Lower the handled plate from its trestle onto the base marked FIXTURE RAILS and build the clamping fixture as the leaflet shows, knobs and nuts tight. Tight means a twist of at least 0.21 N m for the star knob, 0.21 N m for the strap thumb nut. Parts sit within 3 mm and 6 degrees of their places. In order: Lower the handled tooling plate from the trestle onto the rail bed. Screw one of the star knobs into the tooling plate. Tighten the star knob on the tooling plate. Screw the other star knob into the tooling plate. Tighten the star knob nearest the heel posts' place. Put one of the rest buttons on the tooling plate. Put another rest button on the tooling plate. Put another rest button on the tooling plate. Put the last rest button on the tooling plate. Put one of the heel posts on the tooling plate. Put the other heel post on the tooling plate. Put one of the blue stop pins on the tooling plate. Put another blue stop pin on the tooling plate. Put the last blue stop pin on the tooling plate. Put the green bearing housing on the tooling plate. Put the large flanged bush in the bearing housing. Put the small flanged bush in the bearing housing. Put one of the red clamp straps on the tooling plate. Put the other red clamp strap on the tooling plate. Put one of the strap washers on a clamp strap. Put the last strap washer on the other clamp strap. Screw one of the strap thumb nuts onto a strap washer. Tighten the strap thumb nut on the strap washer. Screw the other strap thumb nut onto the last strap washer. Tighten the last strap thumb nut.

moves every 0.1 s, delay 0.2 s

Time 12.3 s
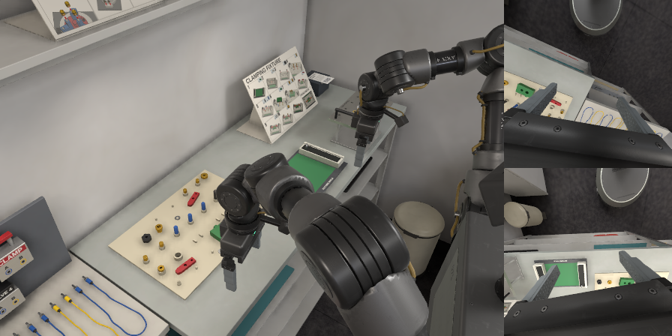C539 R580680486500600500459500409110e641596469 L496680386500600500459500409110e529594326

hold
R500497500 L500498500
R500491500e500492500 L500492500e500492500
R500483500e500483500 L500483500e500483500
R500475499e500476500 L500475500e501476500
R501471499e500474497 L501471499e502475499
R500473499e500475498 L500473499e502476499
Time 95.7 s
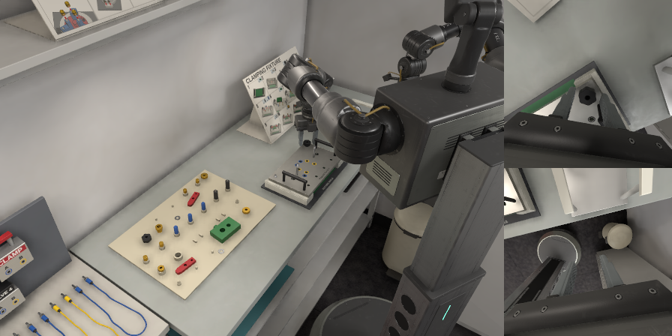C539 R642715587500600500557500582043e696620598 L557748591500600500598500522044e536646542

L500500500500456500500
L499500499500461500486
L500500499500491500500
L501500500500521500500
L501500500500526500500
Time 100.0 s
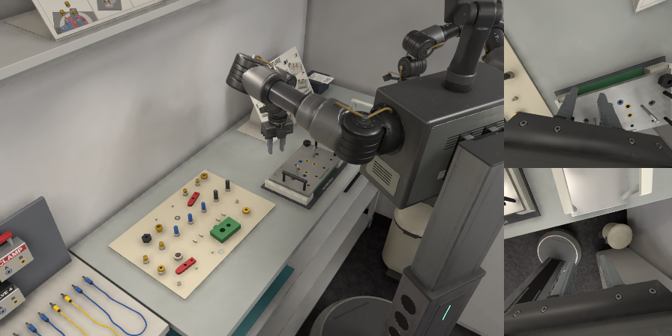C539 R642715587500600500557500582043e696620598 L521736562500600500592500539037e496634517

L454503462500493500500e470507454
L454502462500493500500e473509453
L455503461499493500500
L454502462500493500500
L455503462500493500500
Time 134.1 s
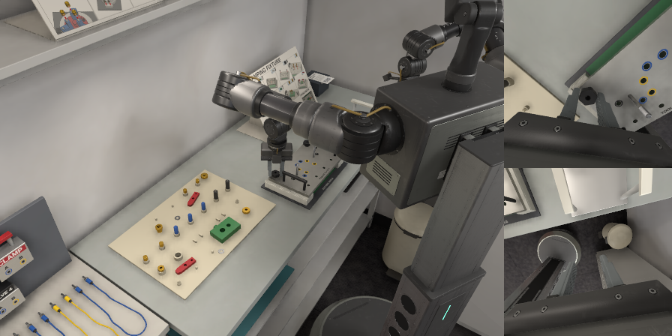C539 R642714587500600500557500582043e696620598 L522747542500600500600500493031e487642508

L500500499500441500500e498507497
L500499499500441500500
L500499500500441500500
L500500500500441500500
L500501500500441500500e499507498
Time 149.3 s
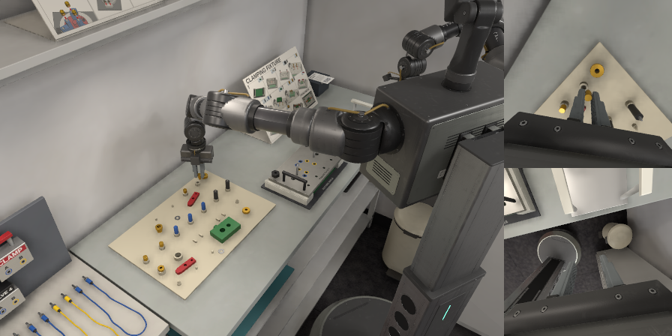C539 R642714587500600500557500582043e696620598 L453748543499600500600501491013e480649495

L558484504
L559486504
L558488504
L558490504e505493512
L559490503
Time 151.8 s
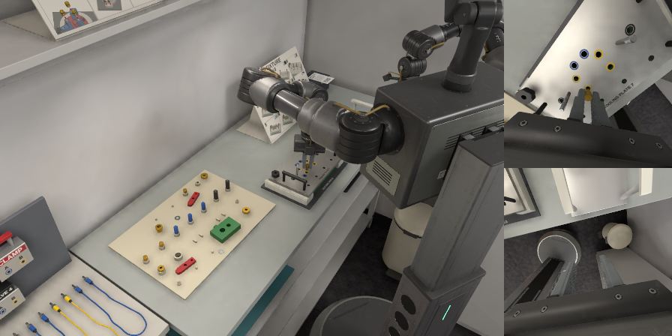C539 R642714587500600500557500582043e696620598 L552743549500600500600500491013e504647525

L500508499
L500511499
L499509501
L499506500
L500502500
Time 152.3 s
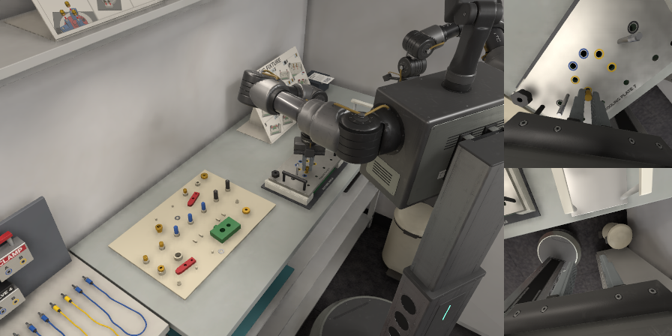C539 R642714587500600500557500582043e696620598 L552746548500600500600500491013e504649525

hold
hold
L500503500
L500506500500500500514
L500506499500500500508
hold
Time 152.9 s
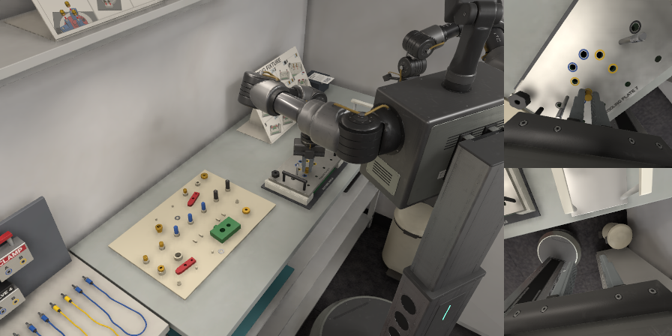C539 R642714587500600500557500582043e696620598 L552748549500600500600500491013e504650525

hold
hold
hold
L500491500
L500481500
L498470500
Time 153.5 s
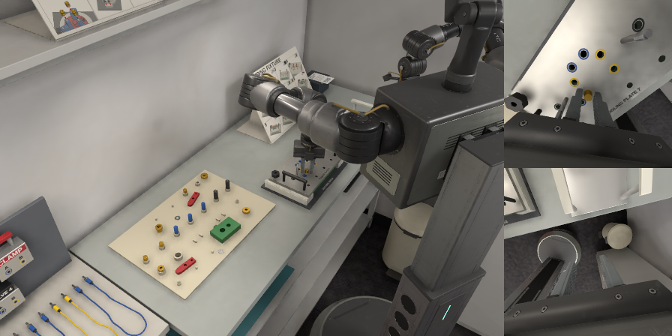C539 R642714587500600500557500582043e696620598 L552749548500600500600500491021e504651525

L496466499500500500505e494472498
L487468498e489472491
L476476496
L463487493
L453495491500500500497
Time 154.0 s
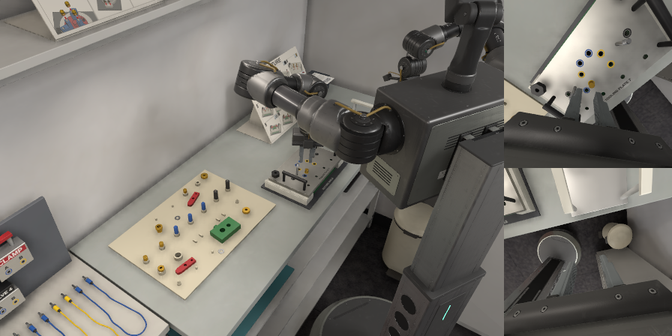C539 R642715587500600500557500582043e696620598 L549735548500600500600500491026e502641523

L447501490
L445502490
L444503490
L444504490e477497464
L443506489
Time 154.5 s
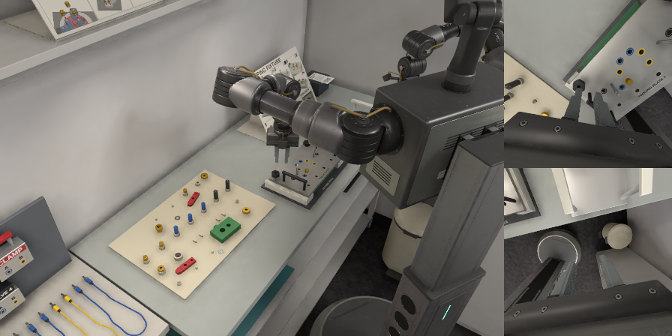C539 R642714587500600500557500582043e696620598 L525733544500600500600500491023e487638507

L443505490
L444505489
L443505490
L443506490
L444505490
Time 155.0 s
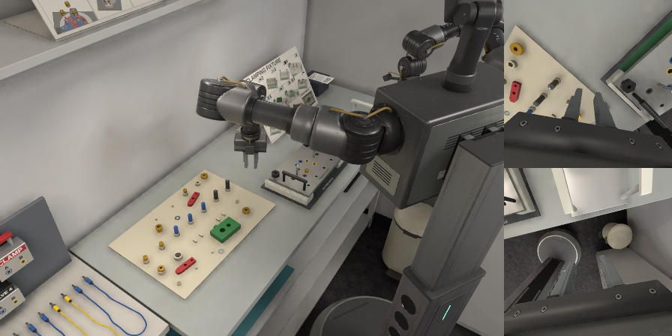C539 R642714587500600500557500582043e696620598 L497736539500600500600500491023e477638490

L445505490e495501485
L444505490e496500489
L444505490e498500494
L444505490e499504498
L444505490
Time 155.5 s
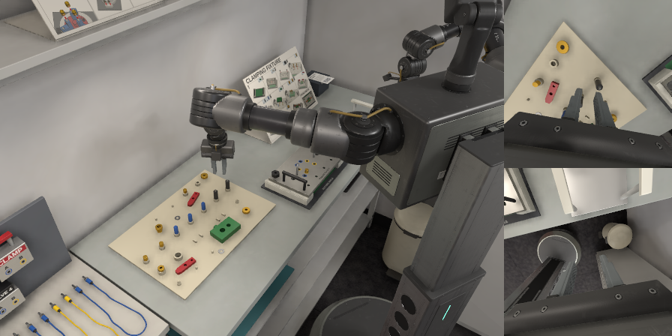C539 R642714587500600500557500582043e696620598 L469738534501600500600499491023e474639481

L446506490e502513506
L454507492e503516510
L464509493
L479510497
L491512499
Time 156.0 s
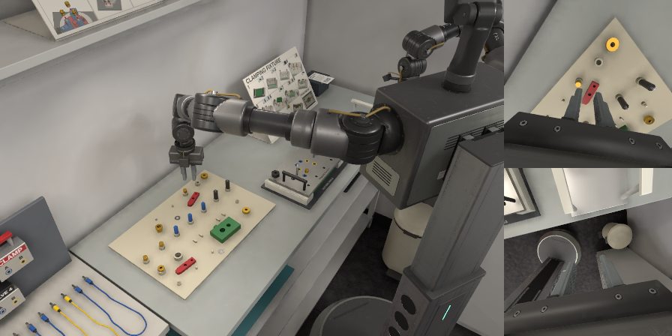C539 R642714587500600500557500582043e696620598 L443742529501600500600499491023e474644483

L498509499
L499504500
L500501500
hold
hold
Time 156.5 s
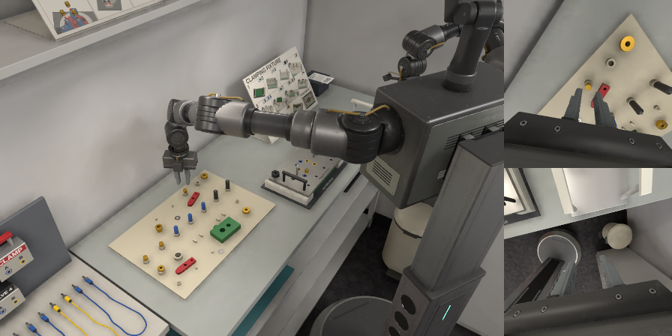C539 R642714587500600500557500582043e696620598 L439746528500600500600500491023e476648486

hold
L501510500
L501520500
L501526500
L500524500
L500515500
L500506500
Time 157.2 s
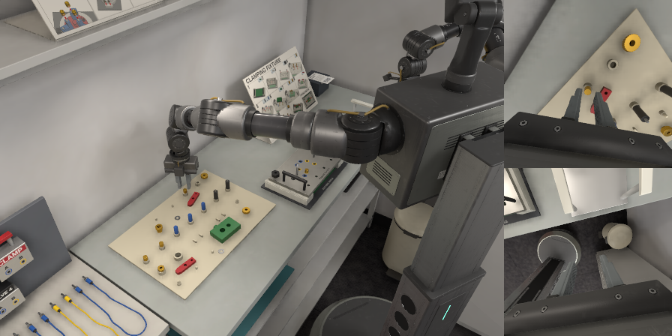C539 R642714587500600500557500582043e696620598 L439752529500600500600500491023e477653488

hold
hold
L500500500500500500477
L500500500
hold
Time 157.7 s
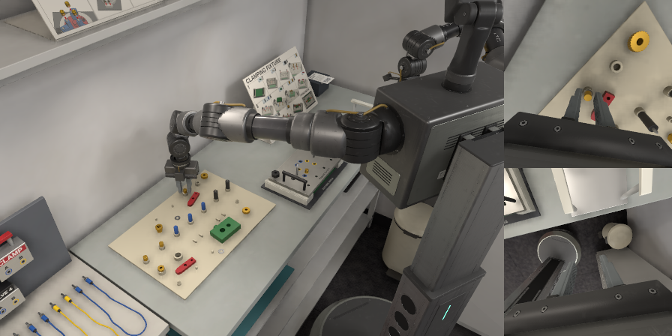C539 R642714587500600500557500582043e696620598 L439756528500600500600500491023e478656489

hold
hold
hold
hold
hold
L500492500
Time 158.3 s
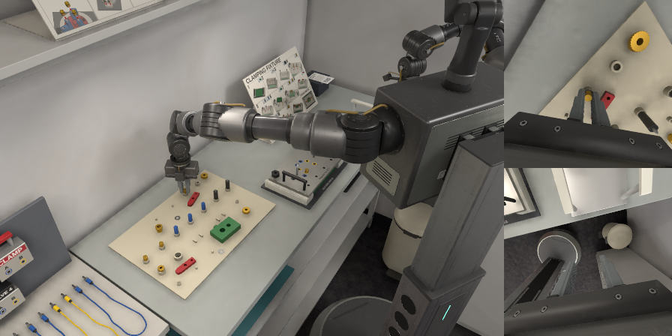C539 R642714587500600500557500582043e696620598 L439756528500600500600500491013e478656489

L502483500
L509476502
L520475505
L533477509
L545481512
L553484514
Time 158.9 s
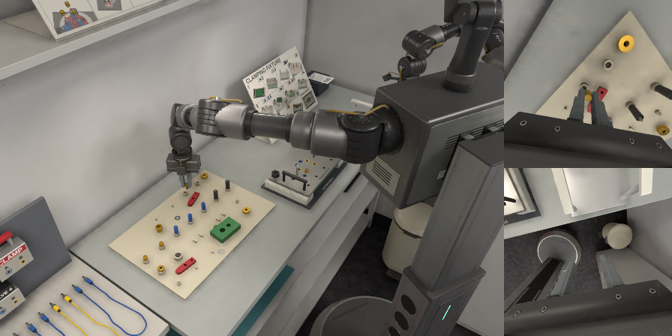C539 R642714587500600500557500582043e696620598 L443748529500600500600500491013e475649485

L555486515
L555489515
L556492516
Re501500500 L557495515e506496517
L558497515
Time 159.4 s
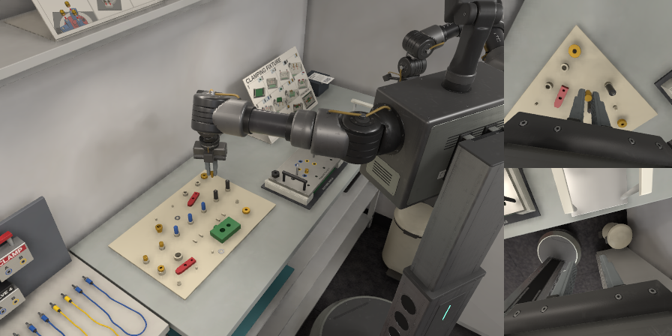C539 R642714587500600500557500582043e696620598 L467740536499600500600501491013e474643482

L557498515
L557498515
L556498515
L556498515
L557498515
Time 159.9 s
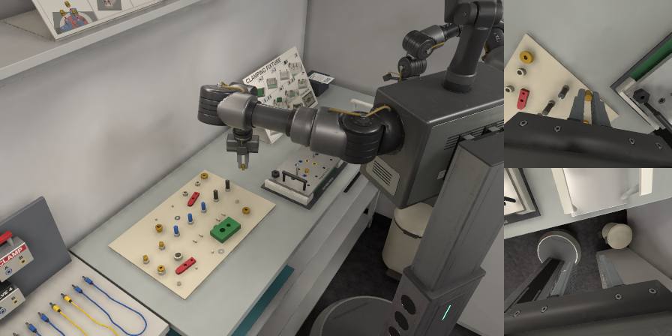C539 R642714587500600500557500582043e696620598 L495739544500600500600500491013e478643492

L556499515e523500537
L557500515
L557501515
L556502515
L556502515e537500539
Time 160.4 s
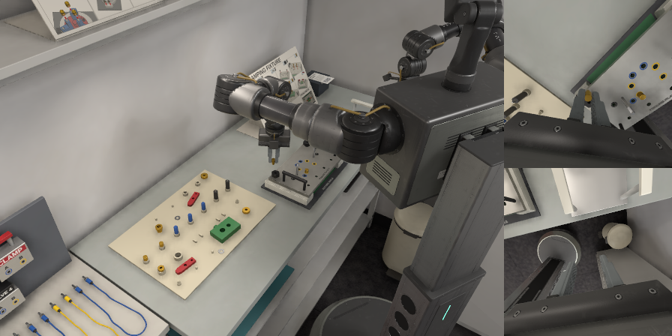C539 R642714587500600500557500582043e696620598 L523738551500600500600500491013e488643509

L555503515e540495538
L553503515e541498535
L546504512e535505527
L536505509e528506519
L521508505
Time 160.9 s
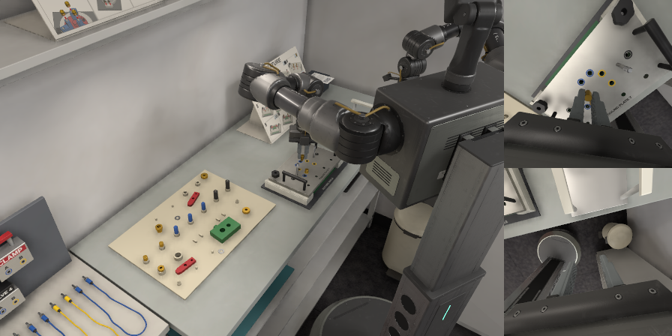C539 R642715587500600500557500582043e696620598 L551739559500600500600500491013e507644527

L509509503
L502508500
L500504500
hold
hold
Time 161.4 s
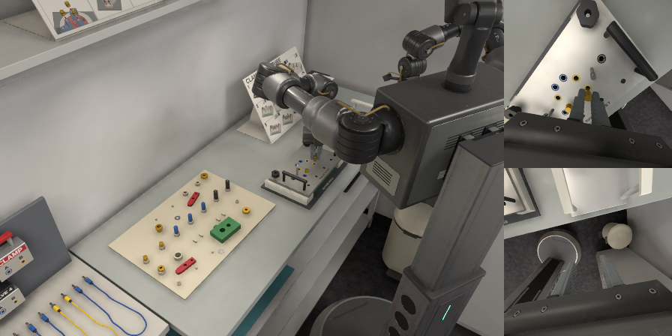C539 R642715587500600500557500582043e696620598 L561743561500600500600500491013e515647533

hold
L499504500
L499508500
L499510500
L500509500
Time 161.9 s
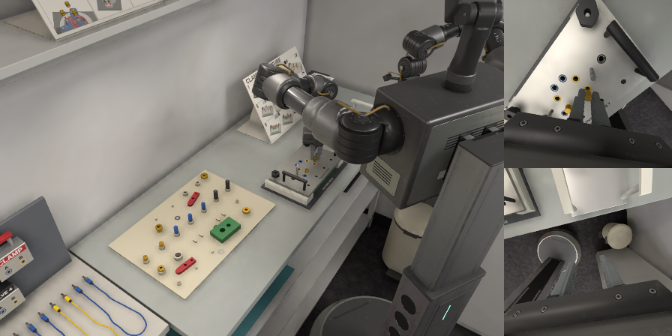C539 R642714587500600500557500582043e696620598 L561744561500600500600500491013e515648533

hold
hold
L500500500
hold
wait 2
L500503500
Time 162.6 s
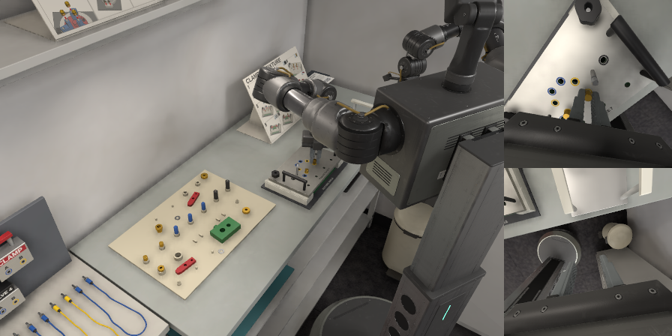C539 R642714587500600500557500582043e696620598 L561747561500600500600500491013e516650533

L500506500500500500515
L500506500500500500508
L500502500
hold
hold
hold
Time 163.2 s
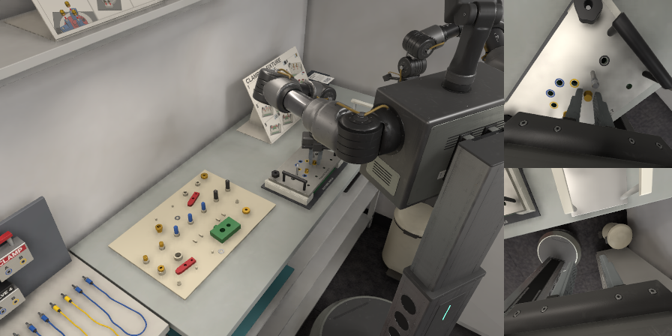C539 R642714587500600500557500582043e696620598 L561749561500600500600500491021e516652533

L500491500
L500481500
L498470499
L496467496500499500505
L488469491
L479477485
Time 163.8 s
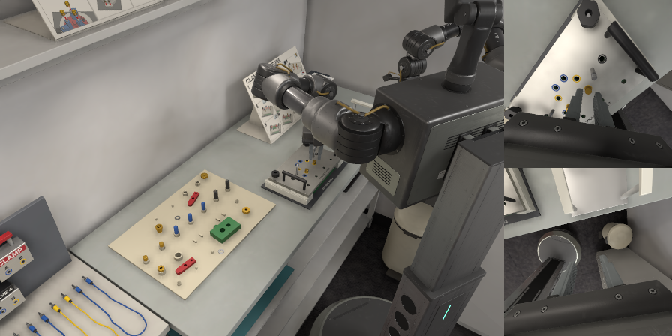C539 R642715587500600500557500582043e696620598 L561741561500600500600500491021e515647532

L468487477499499500500
L460493471499498500497
L455498467e461494465
L453500466500498500500e460495460
L453501465e461497456
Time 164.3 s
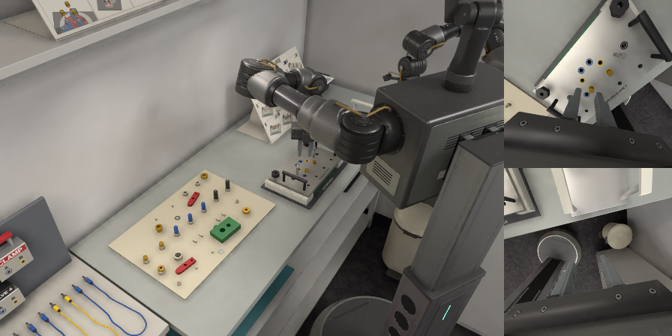C539 R642715587500600500557500582043e696620598 L547733551500600500600500494026e502640524

L453502465500498500500e463499453
L452502465
L453503466499498500500
L453504466
L454504466500498500500
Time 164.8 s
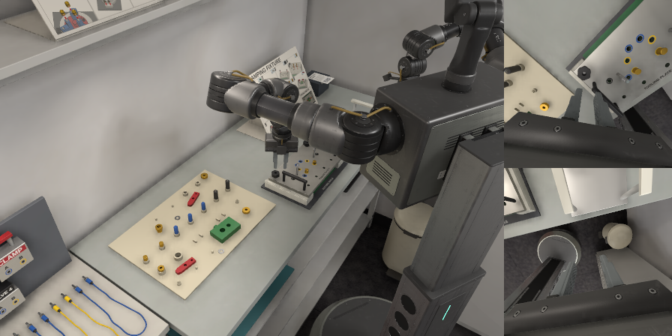C539 R642714587500600500557500582043e696620598 L523733534500600500600500496023e483639501

L453504466500498500500
L453504466500498500500
L453504466500498500500e489499448
L453504465500498501500
L453503466500498501500
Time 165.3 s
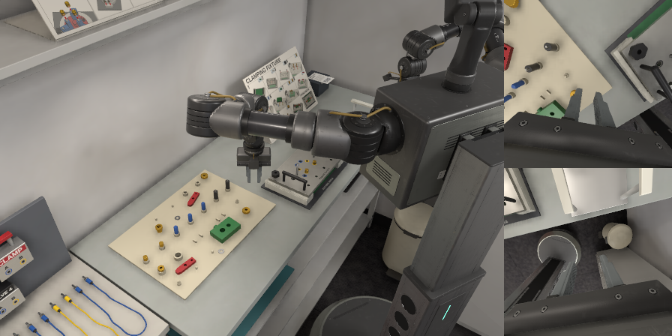C539 R642714587500600500557500582043e696620598 L500735517501600500600499499023e472640474

L453503466
L453503466500498500500
L453504466
L454504466500498500500
L453504466500498501500
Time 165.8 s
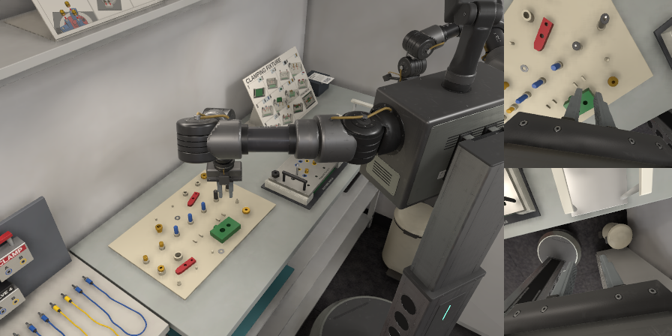C539 R642714587500600500557500582043e696620598 L477737500500600500600500503023e469641449

L453503466500498501500
L453503466499498501500
L454504466499498500500
L453504466500498500500
L454504467500498500500
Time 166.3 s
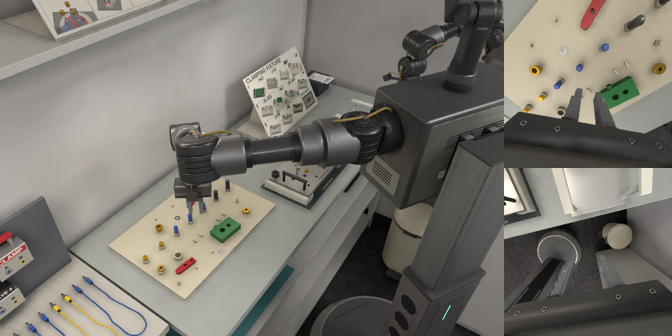C539 R642714587500600500557500582043e696620598 L453739484500600500600500506023e471643433

L455504467500498501500e499499498
L461506471
L469508478500499501500
L482511487
L492512494
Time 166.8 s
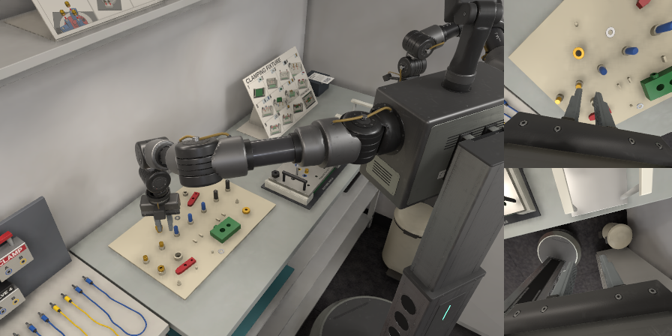C539 R642714587500600500557500582043e696620598 L432742468501600500600499509023e471644431

L498509499
hold
hold
hold
L501510500
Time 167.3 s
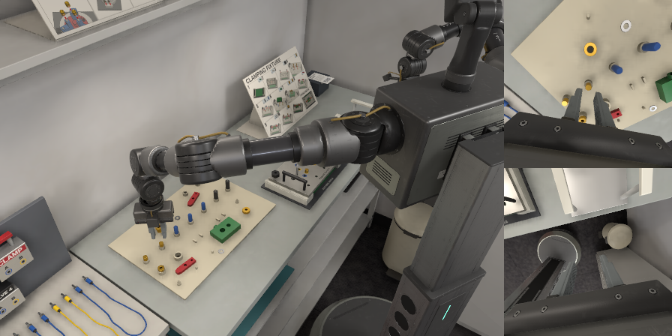C539 R642714587500600500557500582043e696620598 L428746465500600500600500509023e471645433

L501521500
L501526500
L500523501
L500515500
hold
hold
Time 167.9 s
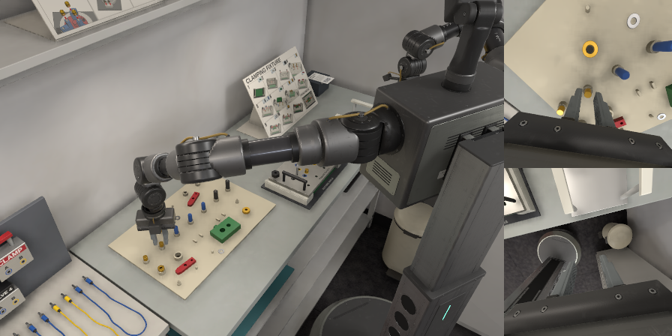C539 R642714587500600500557500582043e696620598 L428754466500600500600500509023e470648437

hold
hold
L500500500500500500477
hold
L500500500
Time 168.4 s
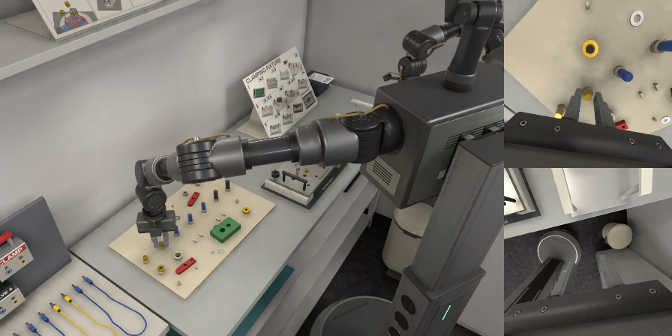C539 R642714587500600500557500582043e696620598 L428756465500600500600500509023e470649438

hold
hold
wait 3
L500492500
L501483500
L504474502
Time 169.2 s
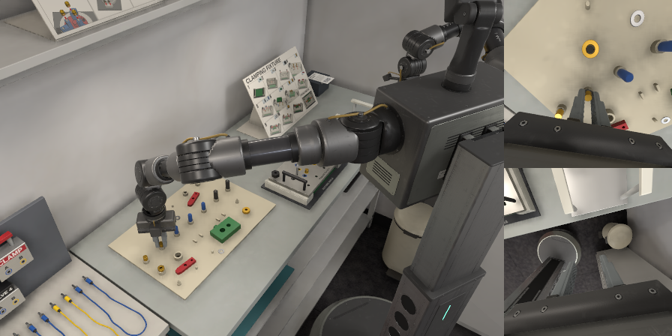C539 R642714587500600500557500582043e696620598 L428756466500600500600500509013e470649438

L508470506
L517472513
L527478520500499500500
L537486528500498500500
L543490533
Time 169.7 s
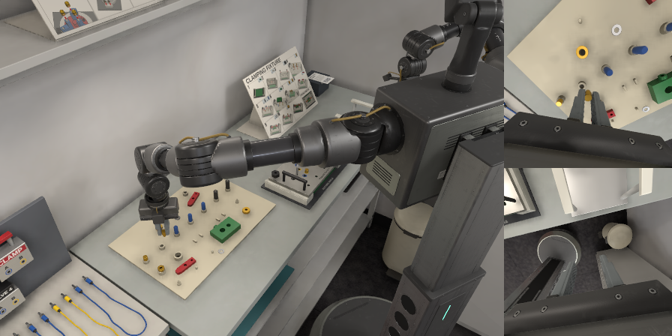C539 R642714587500600500557500582043e696620598 L433743469500600500600500509013e471645432

L547493535500498499500
L548494536500498499500
L548495536500498499500
L548494536500498499500
L548494536500498499500
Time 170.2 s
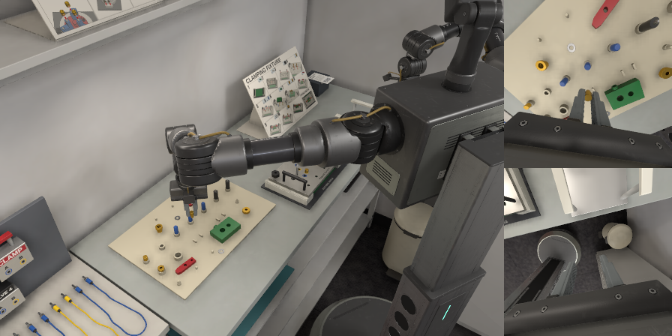C539 R642714587500600500557500582043e696620598 L455739485499600500599501513013e471644432

L548494536500498500500e495496534
L548494536500498500500e496495539
L547493535e498495541
L548494535500498499500e500496545
L548494536500498499500
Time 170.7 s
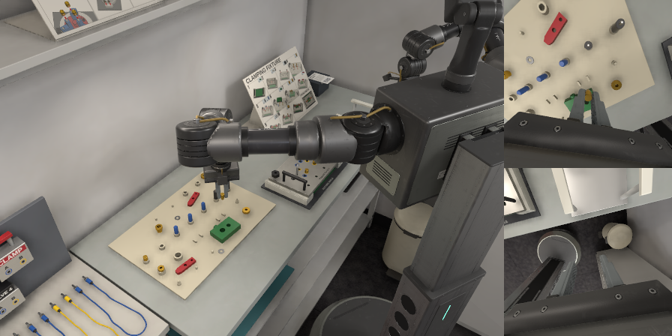C539 R642714587500600500557500582043e696620598 L478736503499600500599501516013e469642447

L548494536500498499500
L548494536500498500500
L548494536500498500500e513492557
L548494536500498500500e518486560
L548493536500498500500e521487558
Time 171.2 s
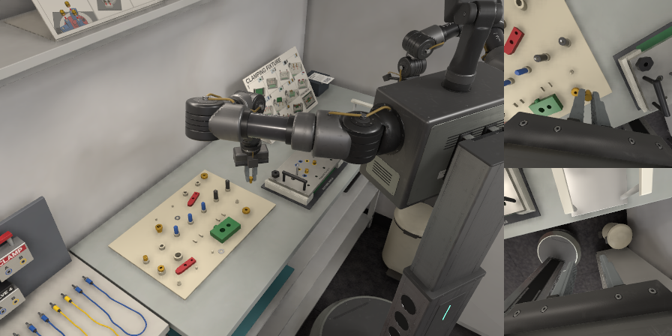C539 R642714587500600500557500582043e696620598 L502733521500600500598500519013e471641471

L548493536500498500500
L547494535500498499500
L548494535500498499500e531495550
L547495534e536488549
L545497534500499500500e538488546
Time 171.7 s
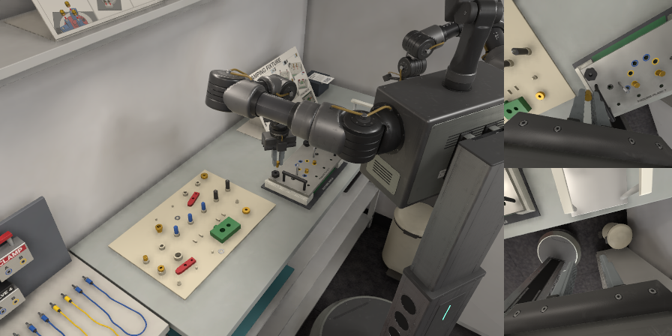C539 R642715587500600500557500582043e696620598 L526730538500600500597500523013e482637500

L538504529500498500500e535499538
L530514522
L517525513501499500500
L507532505
L501529501
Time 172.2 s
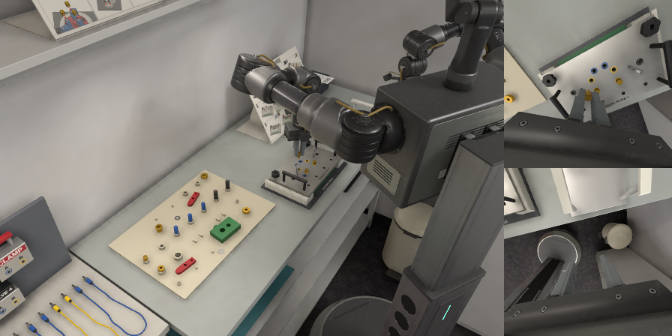C539 R642715587500600500557500582043e696620598 L545733553500600499597500525013e499635521

L500520500
L500510500
hold
L500501499
L500500500500499500500
